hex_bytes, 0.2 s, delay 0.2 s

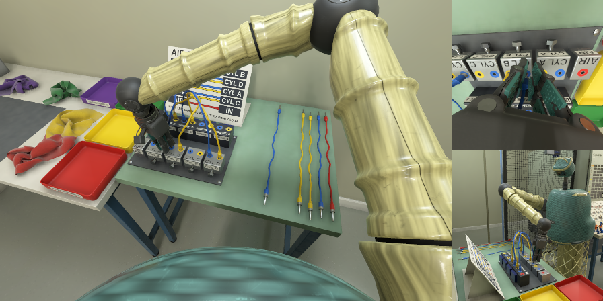R -213 539 495, 10 98 15, -82 0 57, 12. Camera 1454, 0 76 65, 100 0 0

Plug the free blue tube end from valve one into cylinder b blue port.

80C80383A800800800FF7
